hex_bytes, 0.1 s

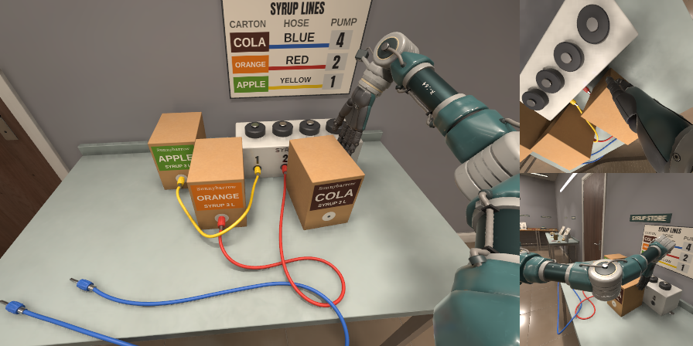R 158 325 554, -89 42 -17, 41 91 9, 31, tips 56 104 74, 27 145 95, 5 155 100, -17 146 96, -40 123 85. Base. Head -24 40. Camera 1410, 0 65 76, 100 1 0

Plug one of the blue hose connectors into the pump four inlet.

8047E97AF800800800DA98008008008008008008008008008017EC810800800800800800800800800
